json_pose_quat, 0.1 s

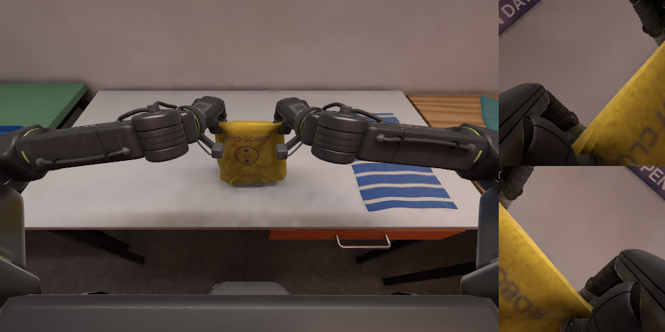R 487 -72 1056, 41 13 -90, 86 28 43, 3, tips 13 25 105, 19 41 105, 2 41 106, -11 39 102, -24 40 92. L 489 68 1058, 41 -15 -90, -85 30 -44, 3, tips 13 -24 104, 18 -40 105, 2 -39 106, -11 -39 103, -24 -40 92. Base. Head 0 54. Camera 126 0 1389, 58 0 -81, 0 -100 0
{"right": {"position": [0.487, -0.072, 1.056], "rotation": [0.130, 0.572, 0.790, 0.179], "gripper": 0.003, "thumb": [0.013, 0.025, 0.105], "index": [0.019, 0.041, 0.105], "middle": [0.002, 0.041, 0.106], "ring": [-0.011, 0.039, 0.102], "little": [-0.024, 0.040, 0.092]}, "left": {"position": [0.489, 0.068, 1.058], "rotation": [0.129, -0.563, 0.795, -0.184], "gripper": 0.003, "thumb": [0.013, -0.024, 0.104], "index": [0.018, -0.040, 0.105], "middle": [0.002, -0.039, 0.106], "ring": [-0.011, -0.039, 0.103], "little": [-0.024, -0.040, 0.092]}, "base": [0.000, 0.000, 0.000], "head": [0.002, 0.950]}

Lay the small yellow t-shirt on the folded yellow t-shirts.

{"right": {"position": [0.499, -0.073, 1.050], "rotation": [0.118, 0.574, 0.793, 0.165], "gripper": 0.000, "thumb": [0.016, 0.054, 0.092], "index": [0.015, 0.024, 0.097], "middle": [0.004, 0.030, 0.101], "ring": [-0.011, 0.038, 0.102], "little": [-0.023, 0.041, 0.092]}, "left": {"position": [0.501, 0.068, 1.051], "rotation": [0.117, -0.566, 0.799, -0.165], "gripper": 0.000, "thumb": [0.015, -0.051, 0.094], "index": [0.015, -0.024, 0.097], "middle": [0.004, -0.032, 0.101], "ring": [-0.011, -0.038, 0.102], "little": [-0.023, -0.041, 0.092]}}
